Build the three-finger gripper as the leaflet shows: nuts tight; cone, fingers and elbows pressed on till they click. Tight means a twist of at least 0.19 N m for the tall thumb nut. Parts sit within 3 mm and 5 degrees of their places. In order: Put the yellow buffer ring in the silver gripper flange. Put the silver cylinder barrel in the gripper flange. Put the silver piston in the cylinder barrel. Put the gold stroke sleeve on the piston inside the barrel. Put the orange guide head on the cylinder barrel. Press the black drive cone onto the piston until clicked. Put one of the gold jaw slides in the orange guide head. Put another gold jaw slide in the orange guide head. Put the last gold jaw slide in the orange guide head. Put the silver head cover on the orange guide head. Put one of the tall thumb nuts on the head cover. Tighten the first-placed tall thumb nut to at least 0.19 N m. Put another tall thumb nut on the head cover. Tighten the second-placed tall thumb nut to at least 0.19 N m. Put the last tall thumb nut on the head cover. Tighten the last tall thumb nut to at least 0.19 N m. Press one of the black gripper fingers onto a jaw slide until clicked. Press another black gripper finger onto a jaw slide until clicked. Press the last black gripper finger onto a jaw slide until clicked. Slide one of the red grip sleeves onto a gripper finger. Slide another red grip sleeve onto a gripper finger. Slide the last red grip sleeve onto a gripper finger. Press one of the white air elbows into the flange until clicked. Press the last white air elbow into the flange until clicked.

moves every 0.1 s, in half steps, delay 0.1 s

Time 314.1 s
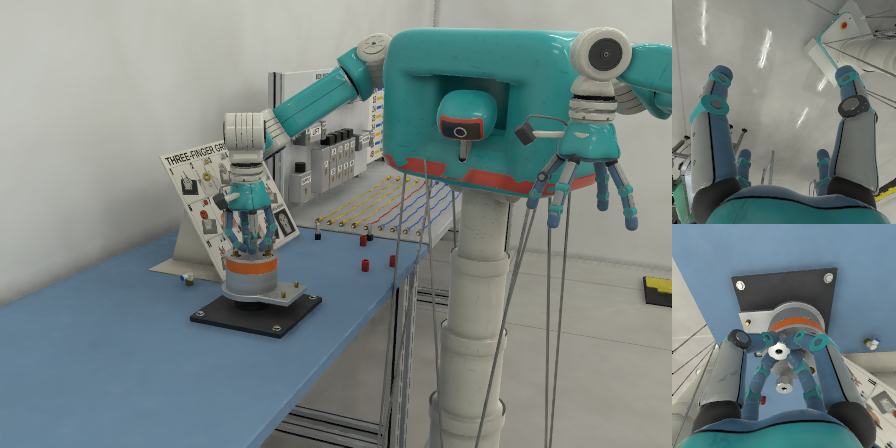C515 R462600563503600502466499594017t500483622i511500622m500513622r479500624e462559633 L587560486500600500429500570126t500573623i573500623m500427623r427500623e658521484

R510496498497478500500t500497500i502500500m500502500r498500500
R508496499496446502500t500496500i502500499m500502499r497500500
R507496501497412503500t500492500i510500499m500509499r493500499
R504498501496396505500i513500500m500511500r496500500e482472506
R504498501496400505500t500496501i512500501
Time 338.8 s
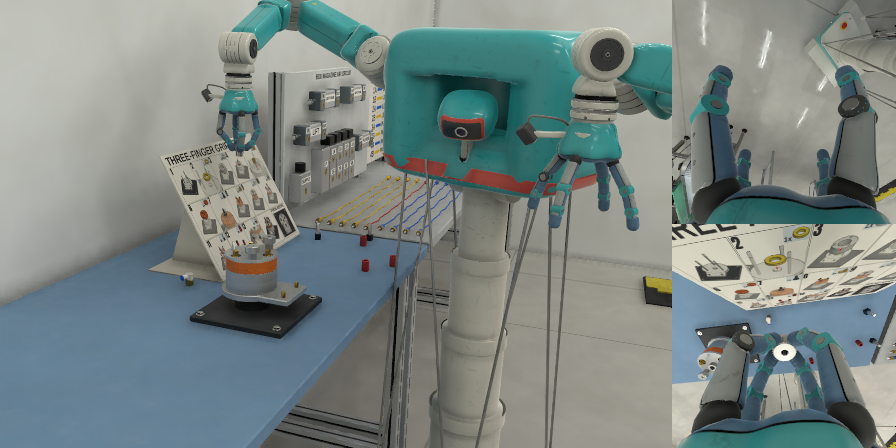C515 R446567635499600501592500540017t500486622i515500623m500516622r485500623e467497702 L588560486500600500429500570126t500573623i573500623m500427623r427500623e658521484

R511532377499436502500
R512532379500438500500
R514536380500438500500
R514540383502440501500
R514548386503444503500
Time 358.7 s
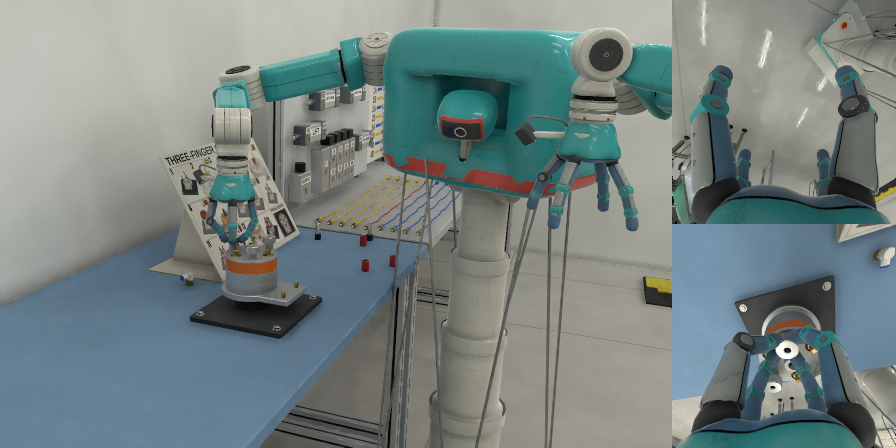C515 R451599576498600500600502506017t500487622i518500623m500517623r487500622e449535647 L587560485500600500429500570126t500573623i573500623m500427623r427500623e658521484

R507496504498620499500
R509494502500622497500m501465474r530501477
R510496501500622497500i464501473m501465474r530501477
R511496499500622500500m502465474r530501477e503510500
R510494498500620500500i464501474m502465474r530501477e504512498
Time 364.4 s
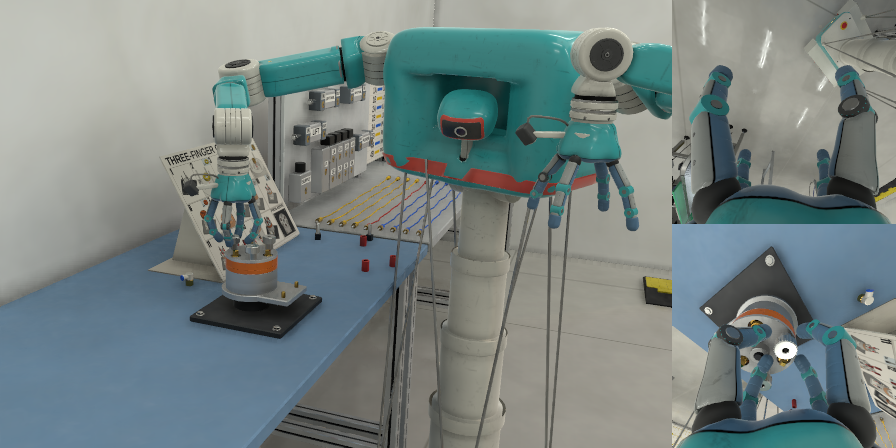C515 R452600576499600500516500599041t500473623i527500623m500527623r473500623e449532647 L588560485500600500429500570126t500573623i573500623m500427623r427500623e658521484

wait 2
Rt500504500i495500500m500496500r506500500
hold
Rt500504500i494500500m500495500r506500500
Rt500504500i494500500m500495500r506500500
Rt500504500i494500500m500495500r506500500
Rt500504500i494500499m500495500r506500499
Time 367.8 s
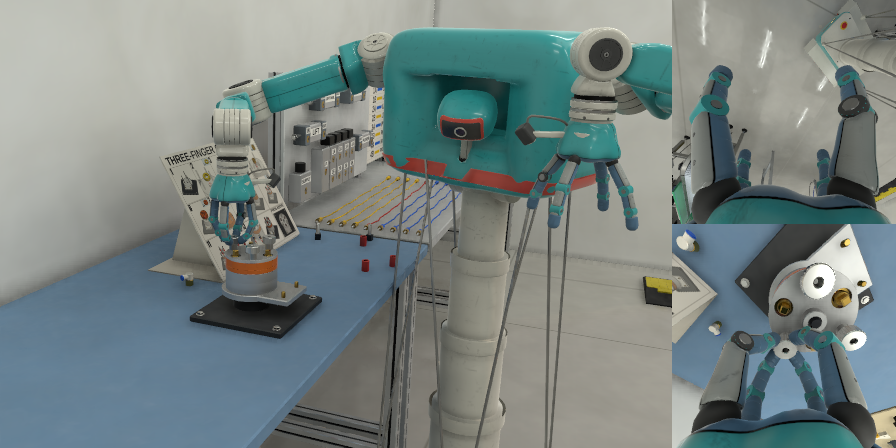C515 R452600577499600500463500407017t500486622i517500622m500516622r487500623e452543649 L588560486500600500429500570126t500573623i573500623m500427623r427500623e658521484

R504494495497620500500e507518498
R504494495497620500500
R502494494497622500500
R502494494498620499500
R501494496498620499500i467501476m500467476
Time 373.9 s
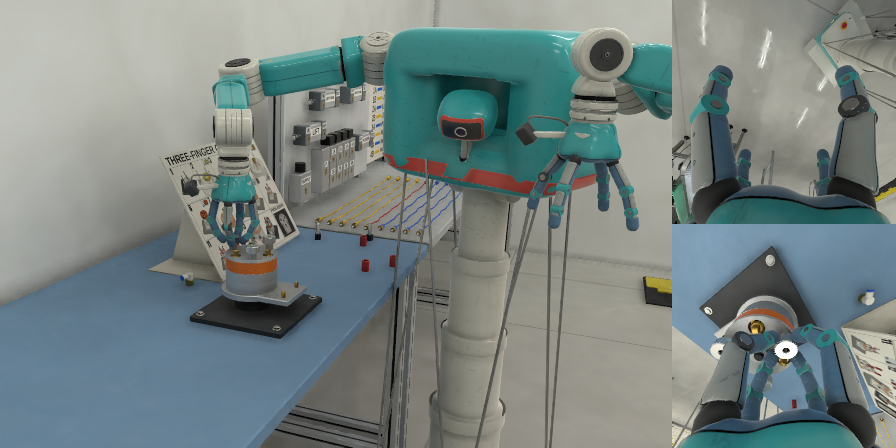C515 R452600576499600500517500598022t500483624i521500623m500518624r484500623e449531646 L588560485500600500429500570126t500573623i573500623m500427623r427500623e658521484

R500496500500616500500t500512495i486500494m500486493r513500493
R499496502500620500500t500521489i474500486m500473484r525500483
R500496503500620500500t500523486i470500481m500470480r529500478
R500494503500620500500t500518489i476500486m500476485r523500484e502506501
R503494503500622500500t500520488i473500484m500473483r526500482
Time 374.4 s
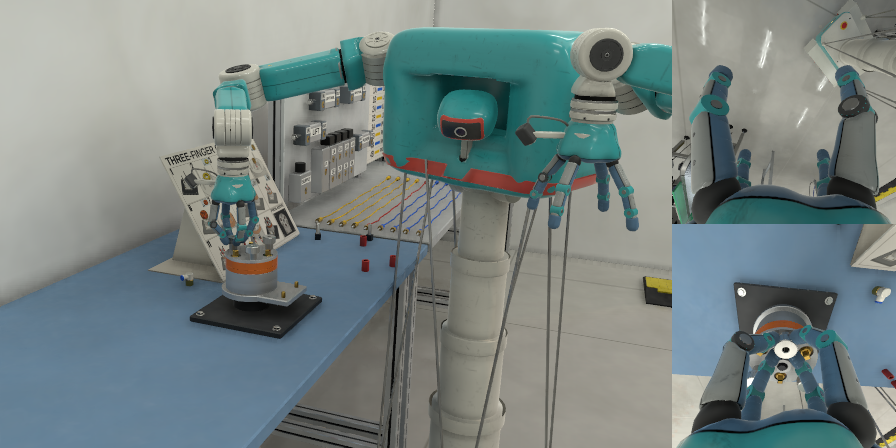C515 R452600576499600500592501539018t500485623i518500622m500516622r487500622e449535647 L588560485500600500429500570126t500573623i573500623m500427623r427500623e658521484

R503494503500622500500t500522486i471500481m500470480r529500479
R505494504500620500500t500525483i468500477m500468476r531500475
R506494502500620500500
R506494502500620500500m500468477
R507494501498622499500i469500478
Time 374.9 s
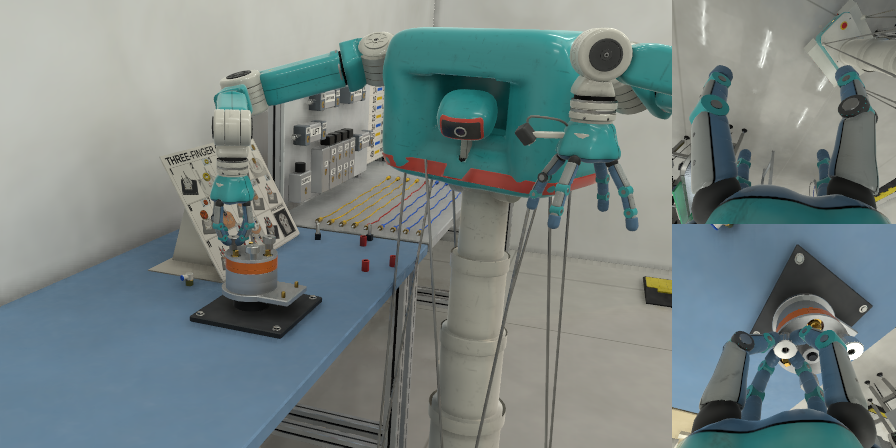C515 R452600576499600500568501427017t500485623i517500622m500515622r487500622e451539648 L587560485500600500429500570126t500573623i573500623m500427623r427500623e658521484

R507494501498622499500e503512500
R507494501498620499500
R507492498498620499500
R507492498498620499500
R505492497498620499500
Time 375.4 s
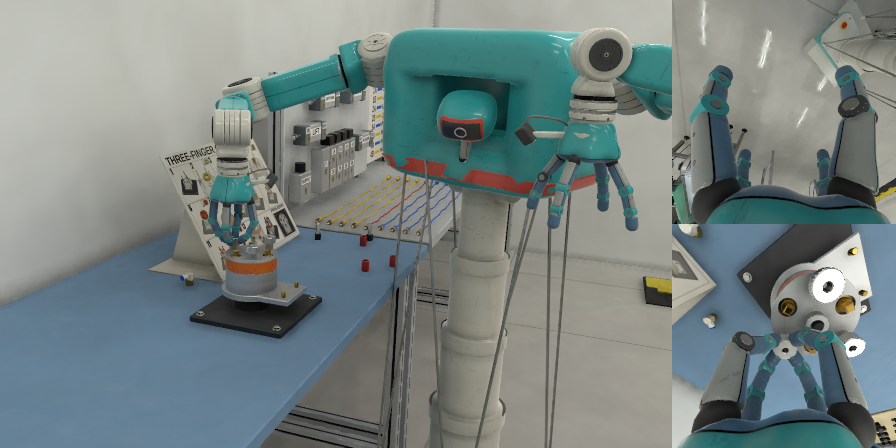C515 R452600576499600500474500403014t500487622i516500621m500514622r488500622e451542649 L587560485500600500429500570126t500573623i573500623m500427623r427500623e658521484

R505492497498620499500
R505492497498620499500
R504492495498620499500
R504494495499620502500e508518497
R502494494499620502500
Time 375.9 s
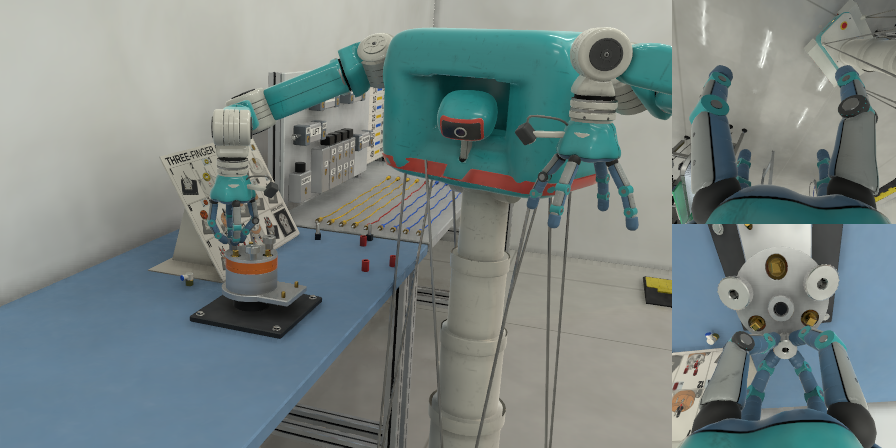C515 R452600577499600501400500492016t500486622i517500622m500515622r487500622e454549649 L588560486500600500429500570126t500573623i573500623m500427623r427500623e658521484

R501492496497620500500t500524484m500468476
R501492496497622500500
R501494496500622500500
R498492496500616500500e512522495
R498492496499576502500e507510498
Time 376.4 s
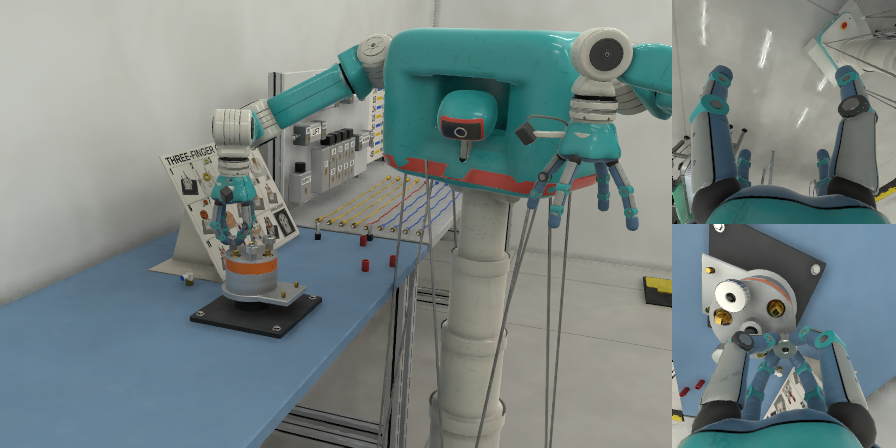C515 R453600577499600501438499578017t500486623i517500622m500516622r487500622e457555648 L588560485500600500429500570126t500573623i573500623m500427623r427500623e658521484

hold
R492494501499508502500t500520487i467500477m500465474r527500479
hold
Rt500515490i473501484m500472482r521501485
Rt500505497i490500496m500489495r508500496
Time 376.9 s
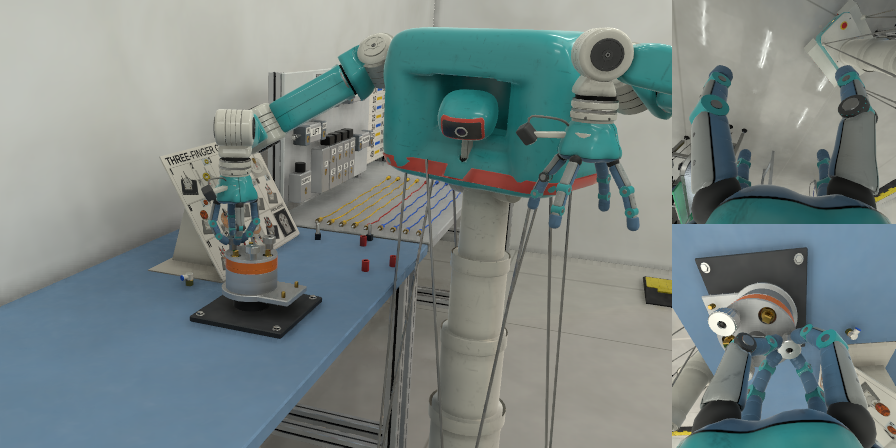C515 R454600576500600500467500594016t500489621i519500622m500518623r490500621e458557647 L588560485500600500429500570126t500573623i573500623m500427623r427500623e658521484

Rt500499500i501500500m500501500r499500500
Rt500498500i502500500m500501500r498500500
Rt500497500i503500500m500502500r498500500
R495496503t500497499i504500500m500503500r498500499
Rt500493500i505500500m500505499r493500500
Rt500491500i502500500m500503499r491500500
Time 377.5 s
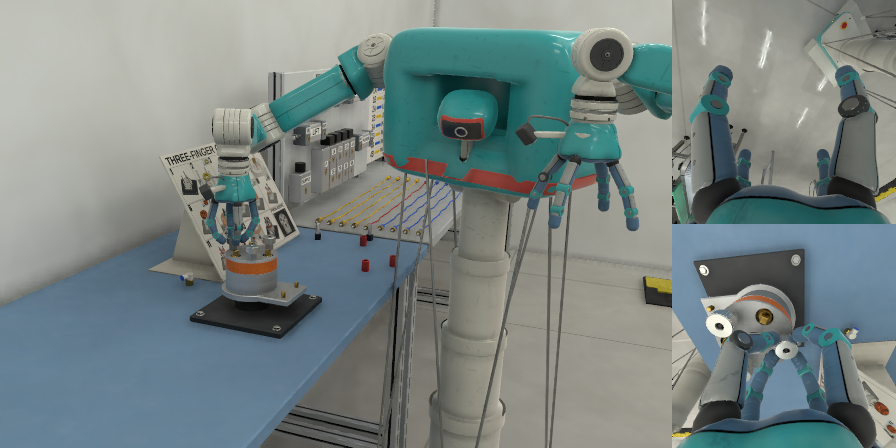C515 R452600576499600500468500595026t500483622i523500623m500522624r483500622e458557648 L588560485500600500429500570126t500573623i573500623m500427623r427500623e658521484

Rt500493501i500500501m500501500r491500501
Rt500498501r496500501
R503494500
R502482501i499500500r501500500
R500468500r501500500
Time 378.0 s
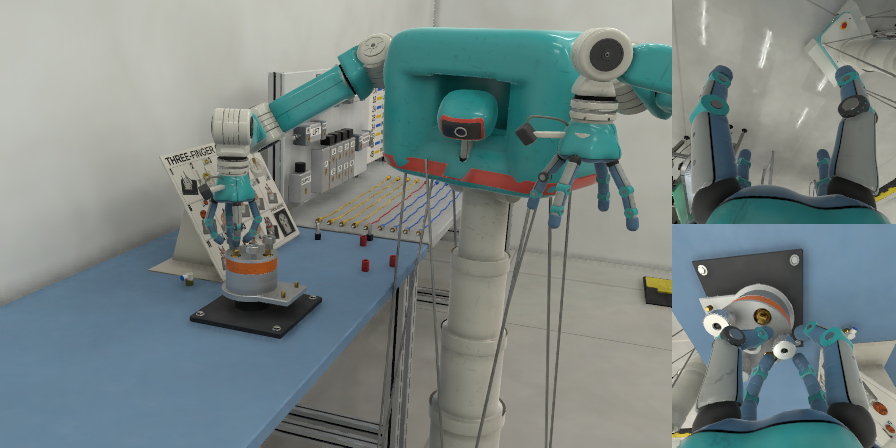C515 R452600576499600500468500595034t500476623i524500624m500524623r475500623e458556648 L588560485500600500429500570126t500573623i573500623m500427623r427500623e658521484

R500460500
R502462501
R502476501
hold
hold
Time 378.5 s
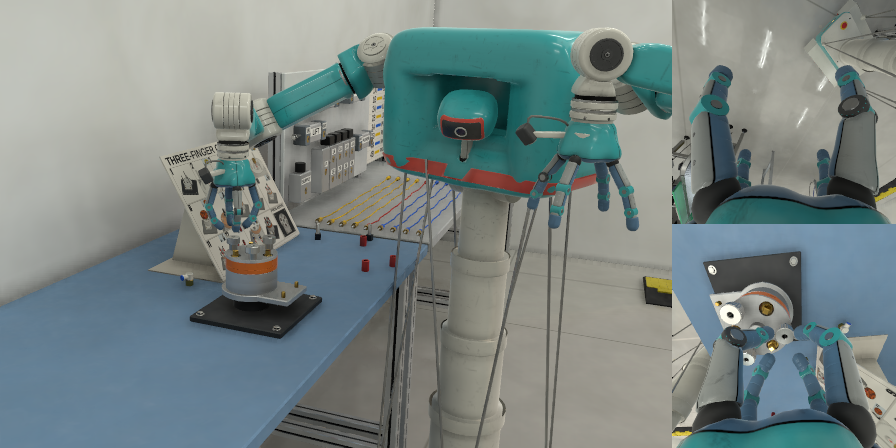C515 R452592576499600500467500595034t500477623i524500623m500524623r476500623e457554647 L588560485500600500429500570126t500573623i573500623m500427623r427500623e658521484

hold
R502498501500498500500t500498500i502500500m500502500r498500500
R502498501500494500500
R502498501500488500500t500498500
R500500500500478500500
R500504500500446500500
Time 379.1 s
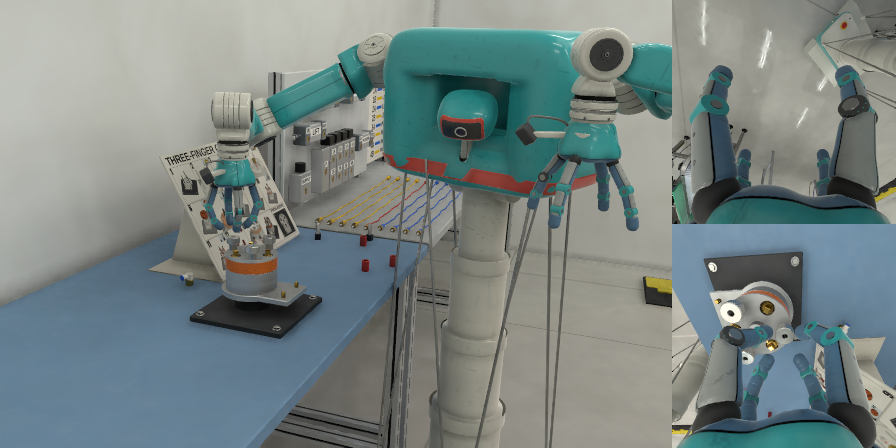C515 R452593576499600500463500593038t500475623i525500623m500525623r474500623e457554647 L588560485500600500429500570126t500573623i573500623m500427623r427500623e658521484

R502510501500414500500
R502512501500398500500
R502514501500394500500
R502514501500394500500
R502512501500394500500
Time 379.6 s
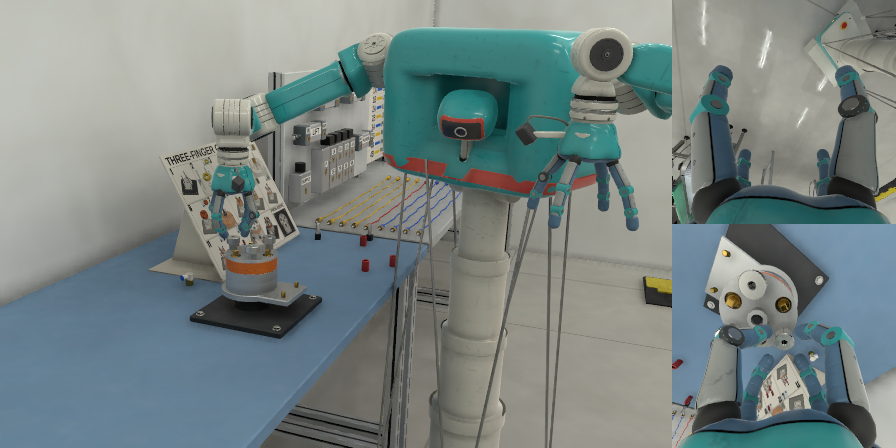C515 R452597576499600500406499534038t500474623i526500624m500526623r474500623e455550648 L588560485500600500429500570126t500573623i573500623m500427623r427500623e658521484

R502512501500394500500
R502512501500402500500
R502508501498438499500e495488503
R502504501498476499500
hold
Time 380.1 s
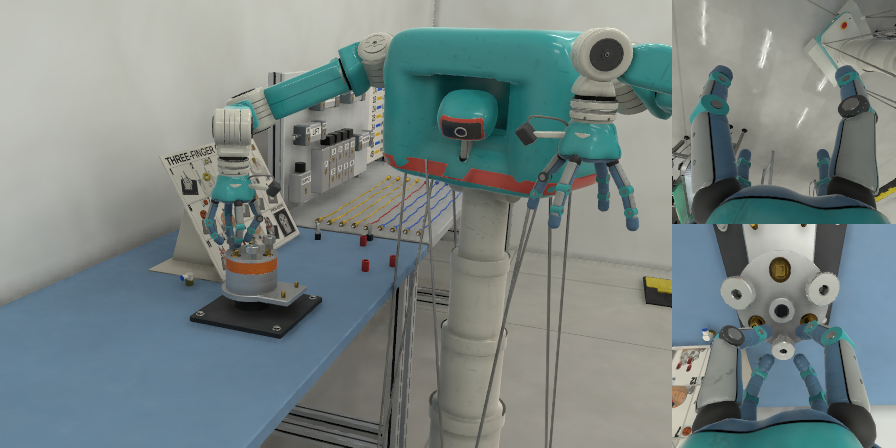C515 R452600576500600500408500461038t500474623i526500624m500526623r474500623e453547648 L588560485500600500429500570126t500573623i573500623m500427623r427500623e658521484

hold
hold
Rt500505500i494500500m500495500r504500500
hold
Rt500505500i494500500m500495500r504500500
Rt500505500i494500500m500494500r505500500
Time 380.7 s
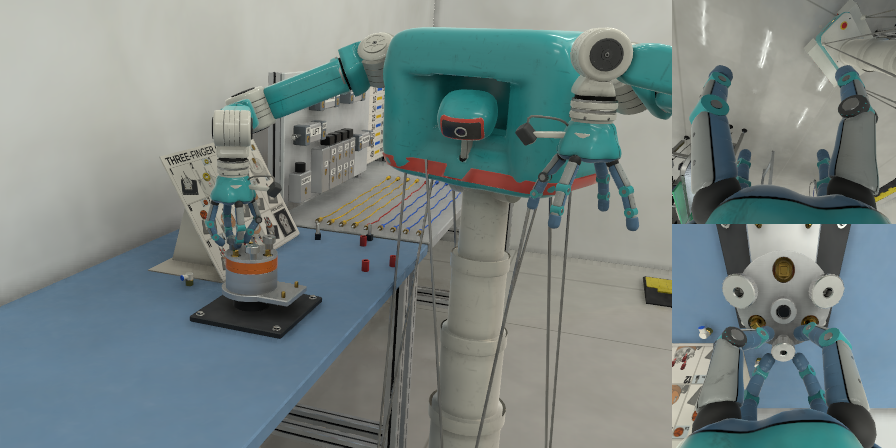C515 R452601576500600500409500459030t500478623i521500624m500522623r477500623e453547648 L588560485500600500429500570126t500573623i573500623m500427623r427500623e658521484

Rt500505500i494500500m500494500r505500500
Rt500505500i494500500m500494500r505500500
Rt500505500i493500499m500499499r503500500
Rt500505498i492500496m500491496r507500497
Rt500514492i479500487m500477487r521500488
Rt500518488i474500482m500472482r527500483
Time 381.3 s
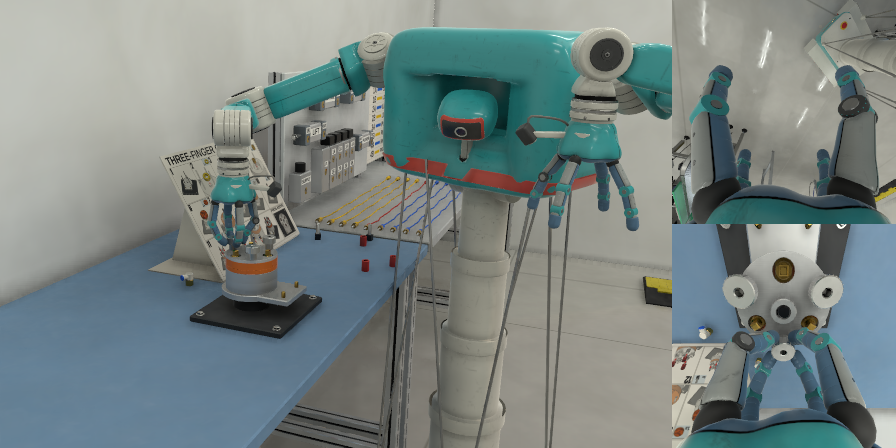C515 R452600576500600500409500459021t500484624i515500624m500518624r481500624e453547648 L588560485500600500429500570126t500573623i573500623m500427623r427500623e658521484

Rt500517489m500473483r526500484
Ri474500483m500472482r527500483
Rt500518488i472500480m500469479r530500480
Rt500521486i469500477m500466475r533500477
Ri468500476m500465474r534500476
Rt500521486
Rr534501475
R497494503500508500500
R497494503500520500500
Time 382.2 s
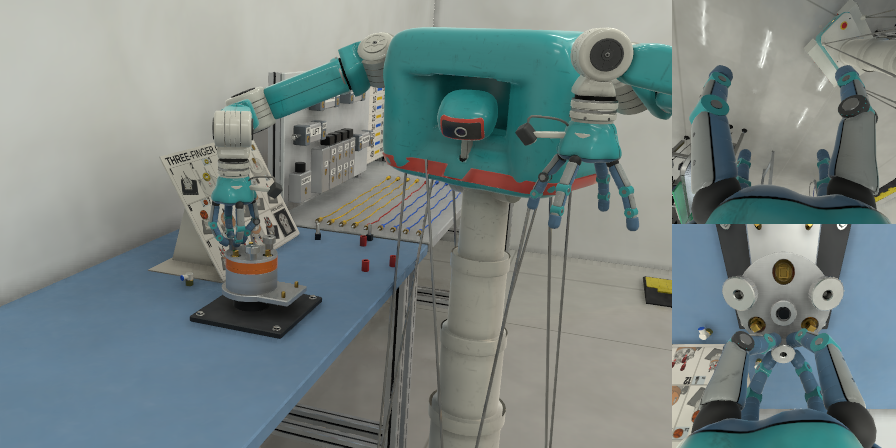C515 R453601576500600500408500461017t500486622i513500622m500517623r482500622e453547648 L588560485500600500429500570126t500573623i573500623m500427623r427500623e658521484

R497494503502530501500
R499494504502534501500
R499494504500534500500i470501477m499466475r534501475
R500494503500534500500i470501477m499466475r534501476
R500494503500536500500i469501477m499466474r533501476
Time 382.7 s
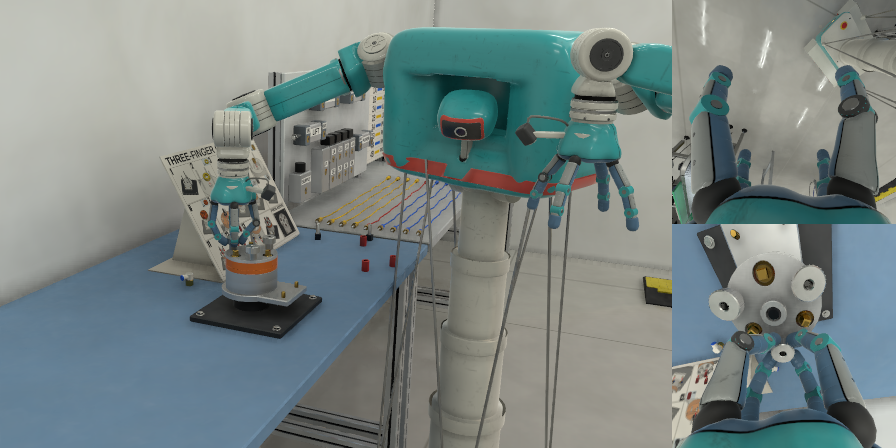C515 R452601576499600500401499488017t500486622i513500622m500516623r483500622e454549648 L588560485500600500429500570126t500573623i573500623m500427623r427500623e658521484

R500494503500536500500i469501476m499466474r532501476
R500494503500528500500i469501476m499466474r532501476
Ri469501476m499466474r532501477
Ri469501476m499466474r532501477
Ri469501476m499466474r532501477
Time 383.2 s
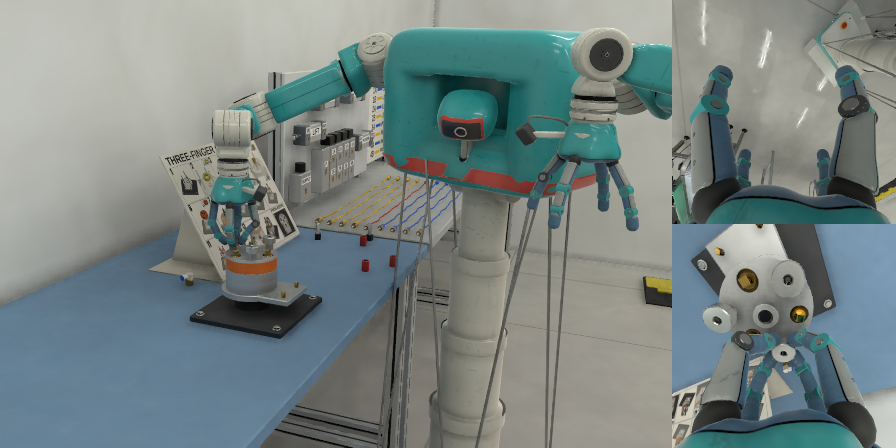C515 R452601576500600500400500505017t500486622i513500622m500516623r483500622e455550648 L588560485500600500429500570126t500573623i573500623m500427623r427500623e658521484

Ri469501476m498466474r532501477
Rt500511494i482501490m499481489r518501490
Rt500499500i499500500m500499500r501500500
Rt500499500i501500500m500501500r499500500
Rt500498500i502500500m500503500r498500500
Rt500497499i502500499m500503499r497500499
Rt500492500i509500499m500508500r492500500
Rt500490500i514500499m500509500r490500500
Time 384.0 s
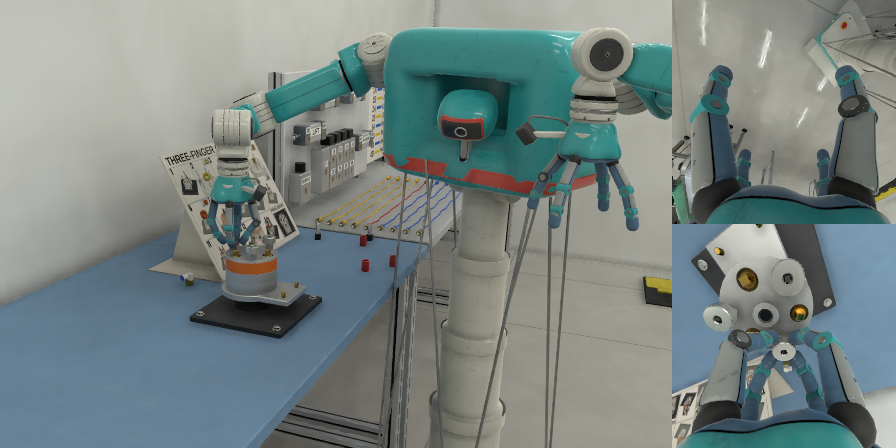C515 R452601576499600500400499506024t500482622i517500623m500519623r481500622e455550648 L588560485500600500429500570126t500573623i573500623m500427623r427500623e658521484

Rt500492501i511500500r493500501
Ri506500501
Rm500502500
R503494500
R503486500t500498500
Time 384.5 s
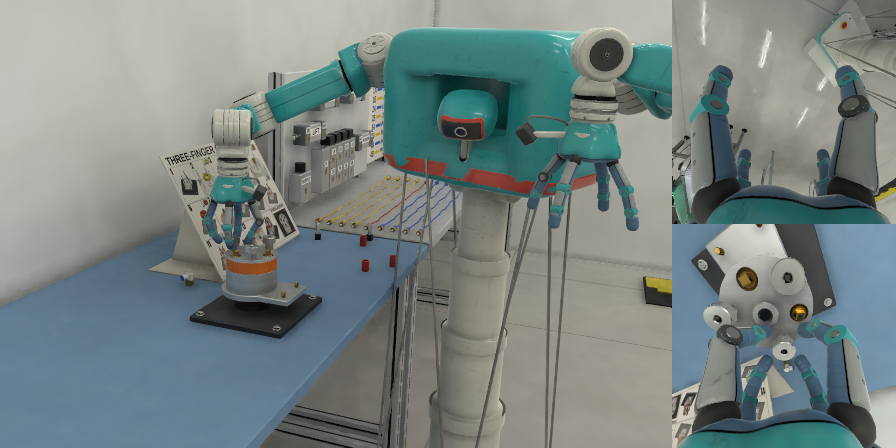C515 R452600576500600500400500506041t500473623i529500623m500528623r472500623e455550648 L588560485500600500429500570126t500573623i573500623m500427623r427500623e658521484

R500472500
R499460502
R500460503
R502468501
R500478500
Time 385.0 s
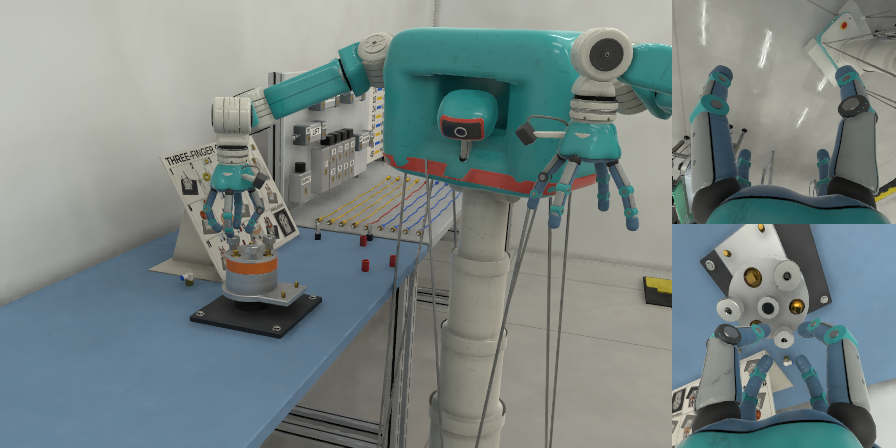C515 R452593576500600500400500507044t500471623i529500623m500528623r472500623e453547648 L588560485500600500429500570126t500573623i573500623m500427623r427500623e658521484

hold
R502496501
hold
hold
R500492513500502500500
R499484528500506500500
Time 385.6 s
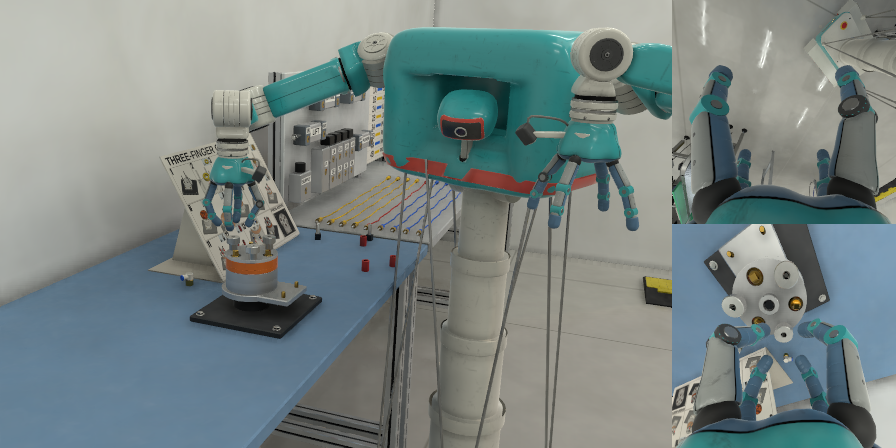C515 R452592576500600500400500507044t500471623i529500623m500528623r472500623e453546648 L588560485500600500429500570126t500573623i573500623m500427623r427500623e658521484

R497472553499510502500
R494462574499514502500
R493454594500518500500e494464590
R492448604501522498500
R492444610501522498500
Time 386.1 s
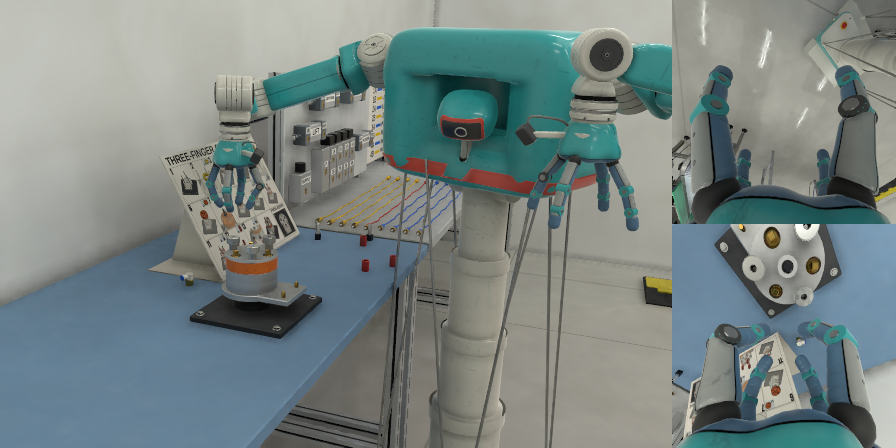C515 R451584592499600500401499517044t500471623i529500623m500528623r472500623e452542663 L588560485500600500429500570126t500573623i573500623m500427623r427500623e658521484

R491446611500522500500
R491450611500522500500
R491454611501522498500
R490462600501522498500
R488474587501520498500
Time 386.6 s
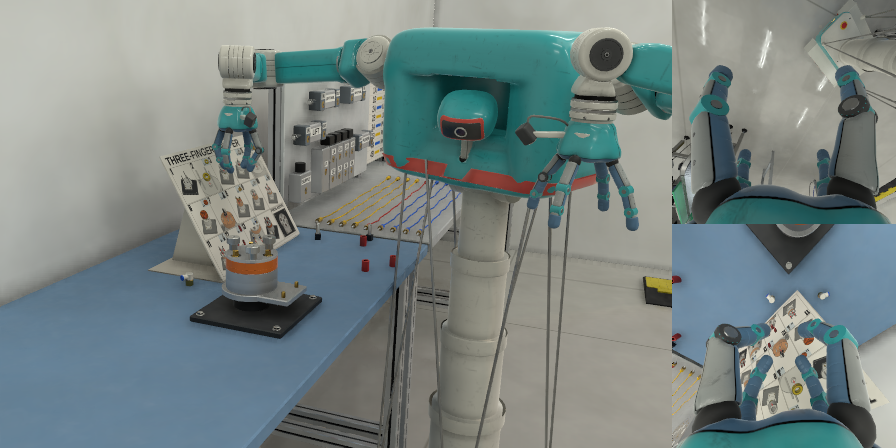C515 R448570624499600499408500539044t500471623i529500623m500528623r472500623e461518698 L588560485500600500429500570126t500573623i573500623m500427623r427500623e658521484

R490480579501518498500e558358550
R492482567501516498500
R494482556502512501500e560332483
R494484550502512501500e553374472
R490484552500512500500
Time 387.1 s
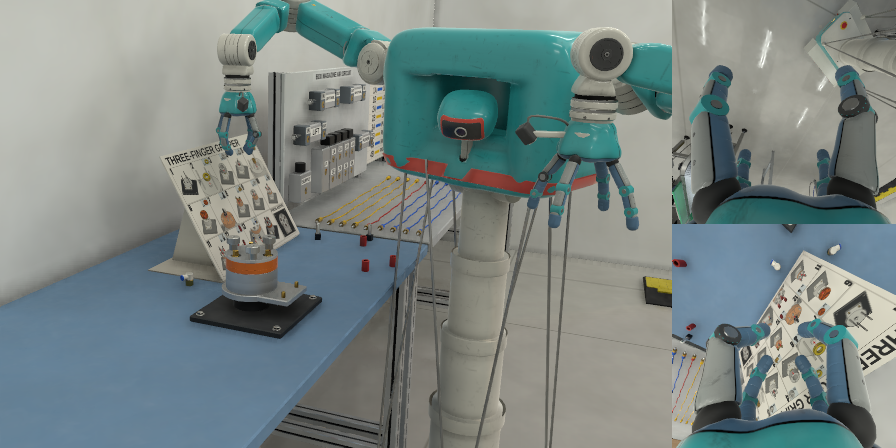C515 R446566641499600500414499551044t500471623i529500623m500528623r472500623e473486702 L588560485500600500429500570126t500573623i573500623m500427623r427500623e658521484

R488484569498516499500
R486476596500522500500
R484472613500526500500
R482474616500528500500
R470482614501528498500
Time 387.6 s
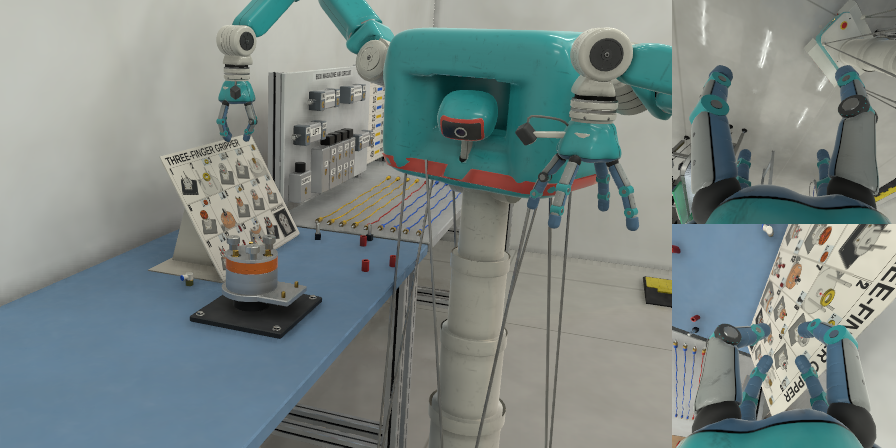C515 R443561662499600500424500566044t500471623i529500623m500528623r472500623e489466700 L588560485500600500429500570126t500573623i573500623m500427623r427500623e658521484

R459490612501528498500
R450494610501528498500
R446498609500526497500
R444506605500526497500
R442514603501524498500
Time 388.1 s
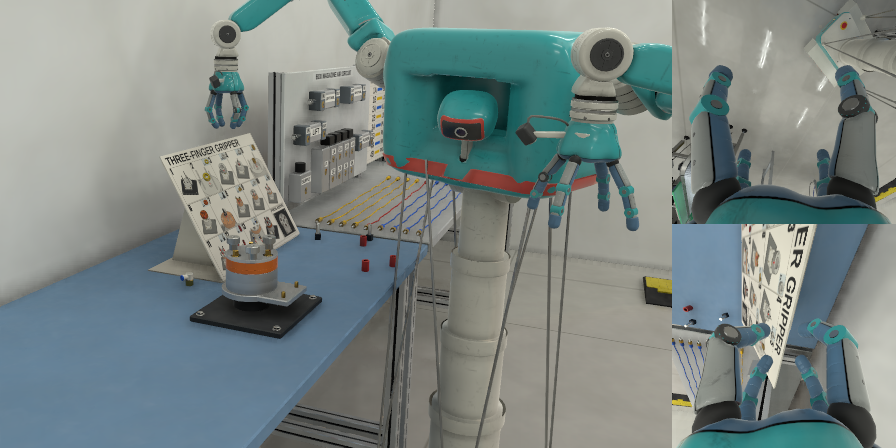C515 R430559696501600499446501584044t500471623i529500623m500528623r472500623e490470704 L588560485500600500429500570126t500573623i573500623m500427623r427500623e658521484

R443532594501520498500
R446556581500514497500
R463582558500508497500
R484604531500504500500
R498614511
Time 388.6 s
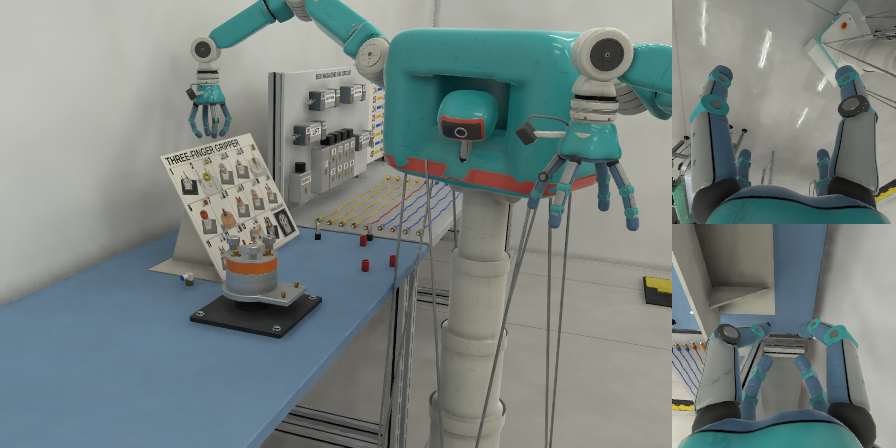C515 R417574716503600498458503591044t500471623i529500623m500528623r472500623e477487707 L588560486500600500429500570126t500573623i573500623m500427623r427500623e658521484

R505616504
R506608502
R506598502
R504574501
R504546501
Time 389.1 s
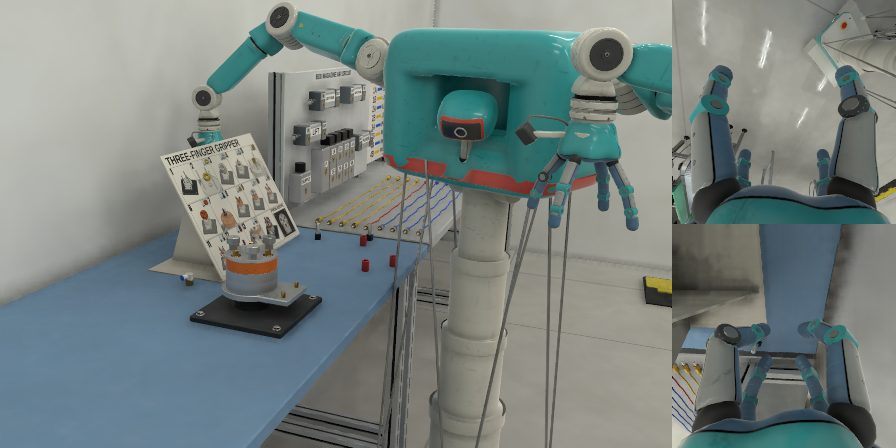C515 R418602717503600498458503591044t500471623i529500623m500528623r472500623e470502707 L588560486500600500429500570126t500573623i573500623m500427623r427500623e658521484

R503522503
hold
R500498500
hold
hold
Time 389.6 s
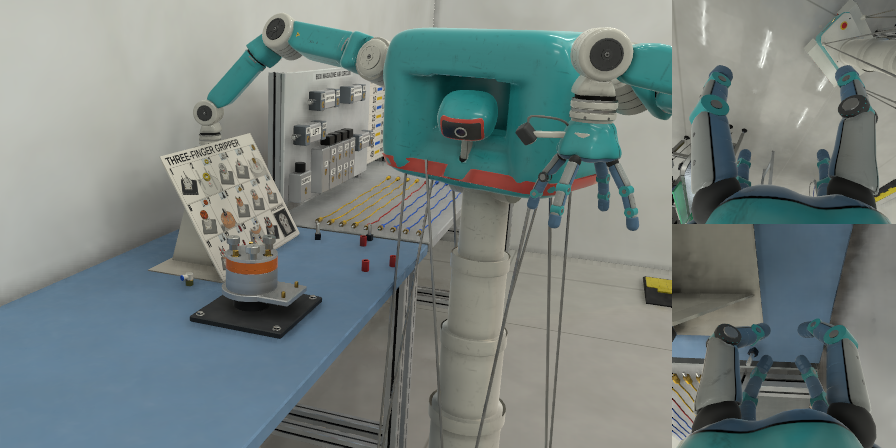C515 R418609718503600499458502591044t500471623i529500623m500528623r472500623e469507707 L588560485500600500429500570126t500573623i573500623m500427623r427500623e658521484

hold
R509496508
R517498517
R528500532498502499500
R537502543497502497500
R546502548495500496500
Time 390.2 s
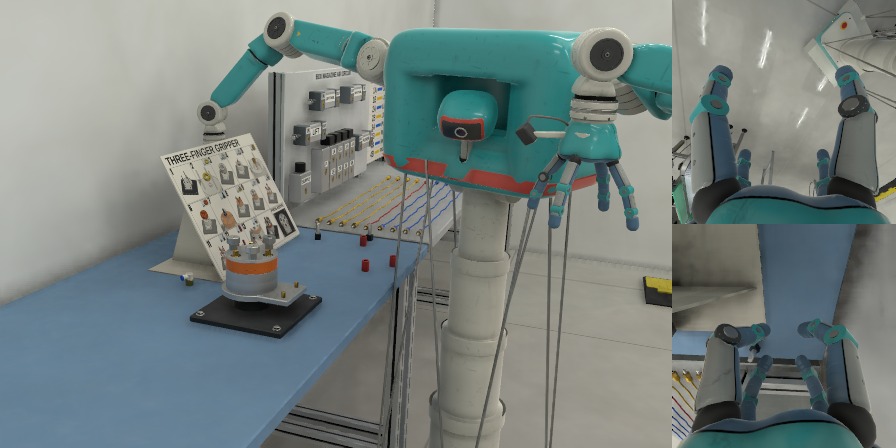C515 R421609721503600498458503591044t500471623i529500623m500528623r472500623e470505708 L588560485500600500429500570126t500573623i573500623m500427623r427500623e658521484

R549504545
R539504531
R528506516498500499500
R525506508
R523508507
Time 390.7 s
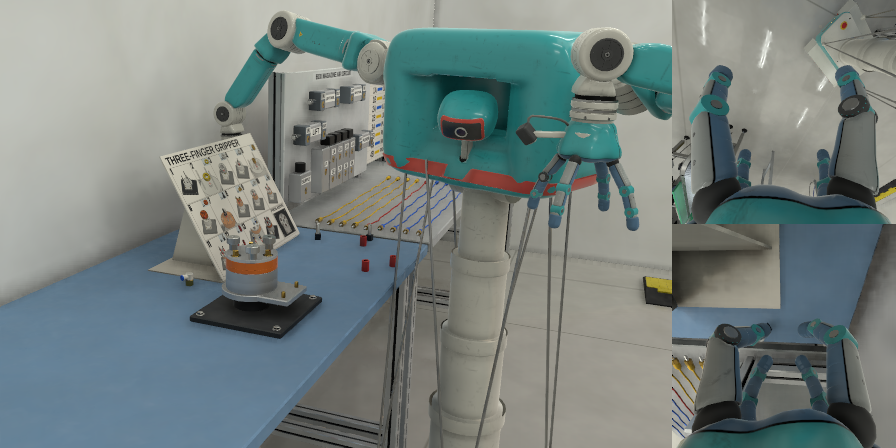C515 R432611730505600496458506591044t500471623i529500623m500528623r472500623e472504710 L588560485500600500429500570126t500573623i573500623m500427623r427500623e658521484

R522506508e509504513
R528508508497500500500e517502517
R536514510e520500517
R539514507e515502516
R527508505e511502512
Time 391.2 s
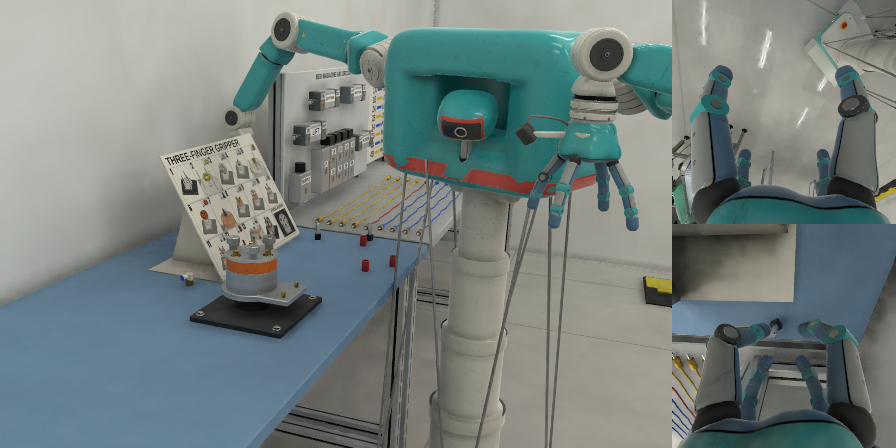C515 R439615732505600495458507590044t500471623i529500623m500528623r472500623e475504713 L588560486500600500429500570126t500573623i573500623m500427623r427500623e658521484

R514502502500502500500
R506500500
hold
hold
R501508498
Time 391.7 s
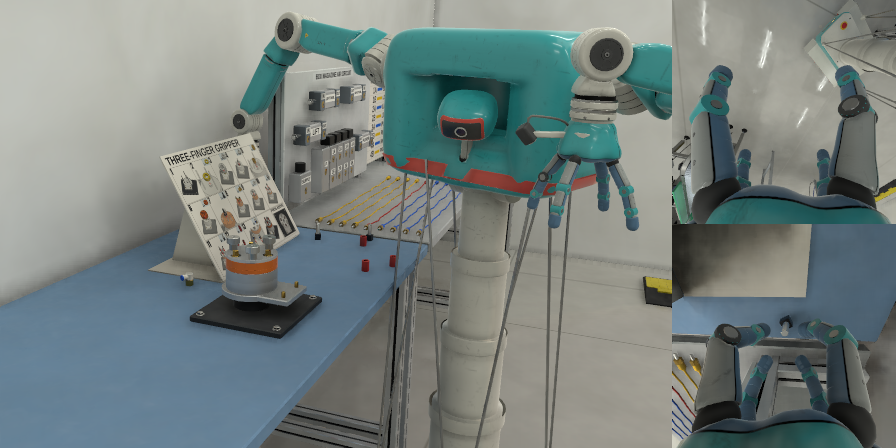C515 R442616732505600495459507591044t500471623i529500623m500528623r472500623e476504714 L588560485500600500429500570126t500573623i573500623m500427623r427500623e658521484

R503522497
R503536497497500500500e517540523
R501540498e517546523
R502532501e514540517
R498518499e509526511
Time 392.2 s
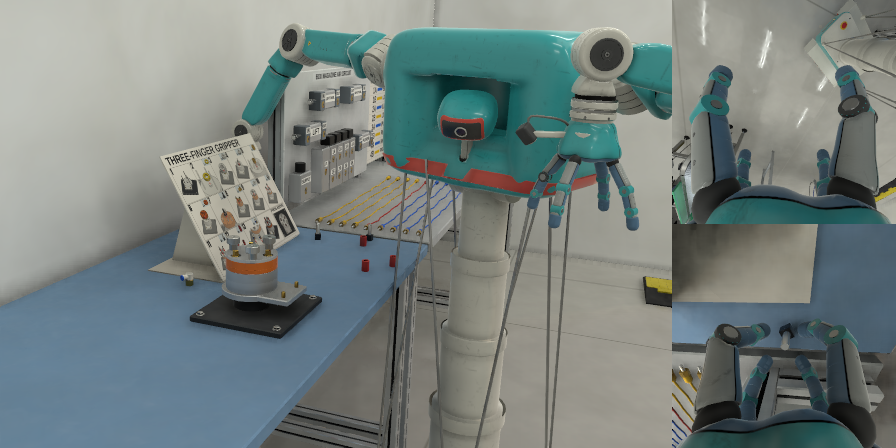C515 R443624731506600493459508591044t500471623i529500623m500528623r472500623e478511717 L588560486500600500429500570126t500573623i573500623m500427623r427500623e658521484

R500506500
hold
hold
R503498500t500504500i494500499m500495500r505500500
hold
Rt500504500i495500500m500495500r505500500
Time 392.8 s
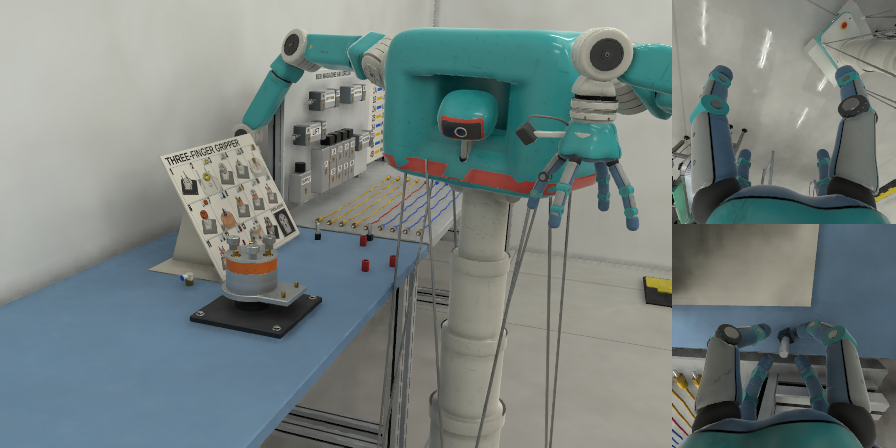C515 R443626731505600493459508591038t500474623i525500623m500525623r475500623e480515719 L588560485500600500429500570126t500573623i573500623m500427623r427500623e658521484

Rt500504500i496500500m500495500r505500500
Rt500504500i496500500m500495500r505500500
Rt500504500i495500500m500495500r505500500
Rt500504500i495500500m500495500r505500500
Rt500504500i495500500m500495500r505500500
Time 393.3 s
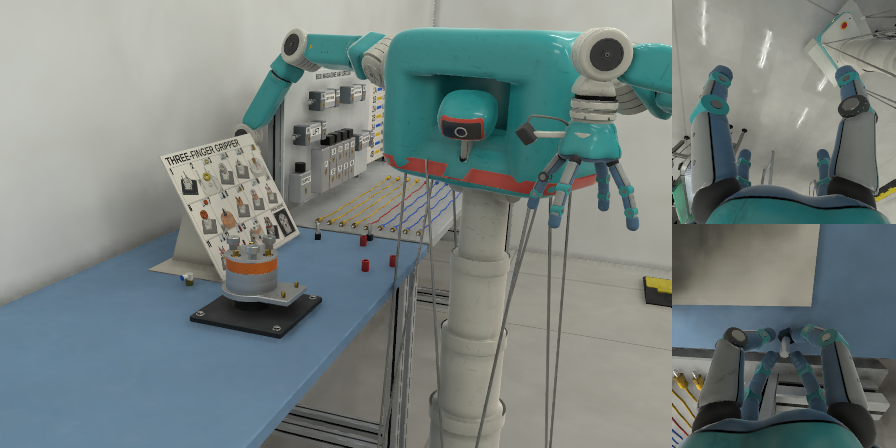C515 R443626731505600493459508591027t500479623i520500623m500519623r481500623e480515719 L588560485500600500429500570126t500573623i573500623m500427623r427500623e658521484

Rt500504500i495500500m500495500r505500500
Rt500504500i495500500m500495500r505500500
Rt500504500i495500500m500495500r505500500
Rt500504500i495500500m500494500r505500500
Rt500504501i495500500m500494500r506500500
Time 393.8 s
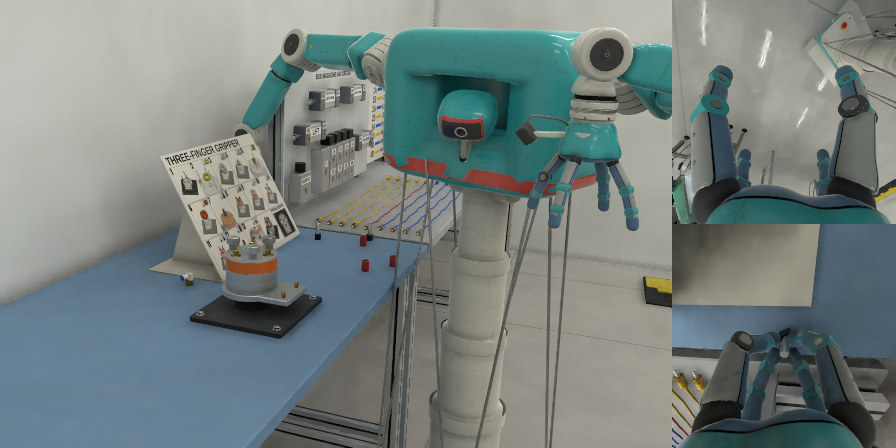C515 R443626731505600493459508591014t500486623i513500623m500512624r488500623e480515719 L588560485500600500429500570126t500573623i573500623m500427623r427500623e658521484

Rt500504501i494500500m500494500r506500500
Rt500505500i499500499m500499499
Rt500504498i494500497m500494497r506500497
R500498500t500509494i485500491m500484490r515500490
Rt500514490i476500485m500476484r523500484
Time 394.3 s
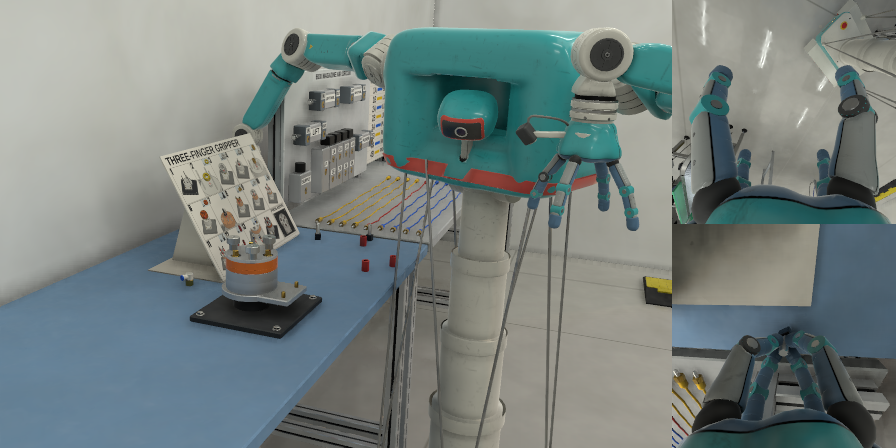C515 R443626731505600493459508591007t500490624i511500624m500509624r491500624e480515719 L588560485500600500429500570126t500573623i573500623m500427623r427500623e658521484

R500494500t500516489i474500482m500474482r525500482
R500488500m500476483r524500483
R499478502
R500472503i475500483e500476497
R500468503e500474497
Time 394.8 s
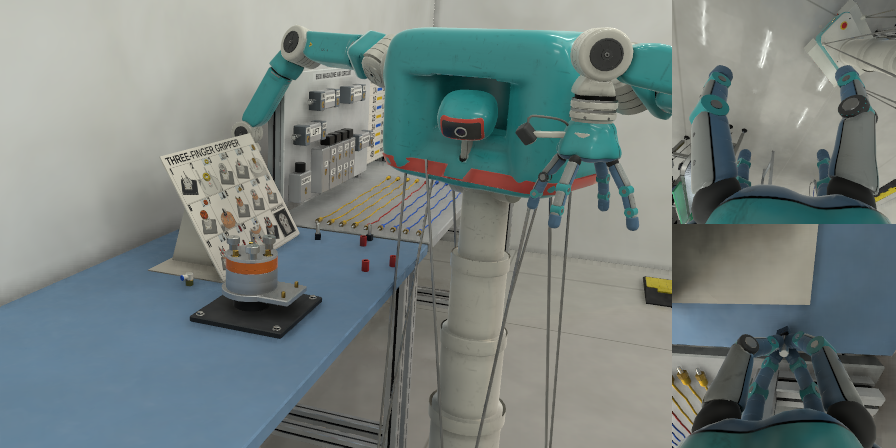C515 R442624731505600493459508591004t500490622i510500623m500508623r493500623e479513718 L588560486500600500429500570126t500573623i573500623m500427623r427500623e658521484

R502468501
R500476500
R500488500
hold
hold
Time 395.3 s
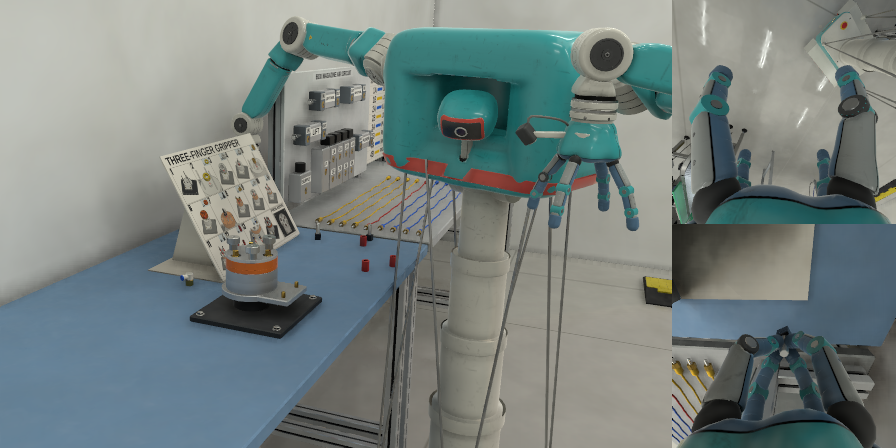C515 R442619731505600494459508591004t500490622i510500623m500508623r493500623e479507717 L588560485500600500429500570126t500573623i573500623m500427623r427500623e658521484

R487492500
R473486498
R448478492503500500500
R428472483506498500500
R416462459506498502500
